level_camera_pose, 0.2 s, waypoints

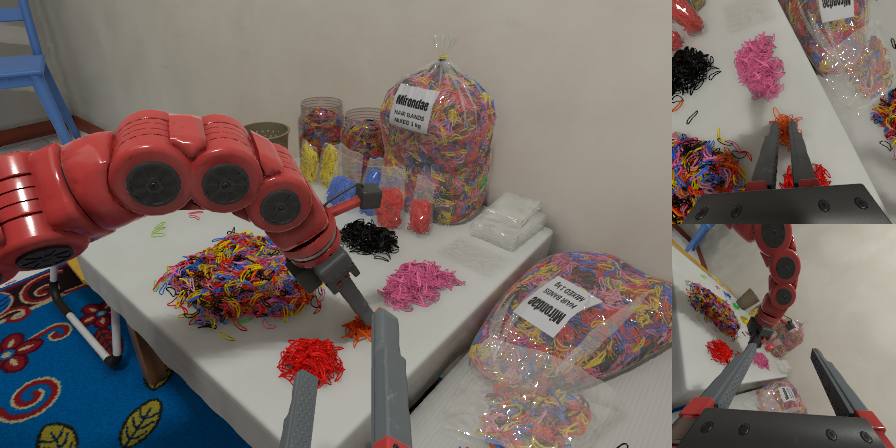R 3 260 244, 7 -7 100, 64 -76 -9, 80. L 31 408 471, 41 88 23, 48 0 -88, 13. Camera 440, 0 51 86, 100 1 0
R501565311507493600564424491080 L508602368541588523548500412013

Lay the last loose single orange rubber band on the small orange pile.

L507600367541588523548500412013
